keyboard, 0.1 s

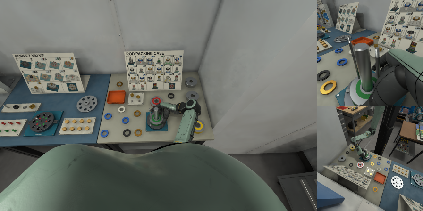R -9 820 421, -55 77 -34, -53 0 85, 81, tips 20 -12 148, 20 124 149, 8 52 89, -13 48 80. Base. Head 34 58. Camera 880, 0 85 53, 100 0 0

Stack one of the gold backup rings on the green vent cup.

> a1 r15 i1 l2 x1
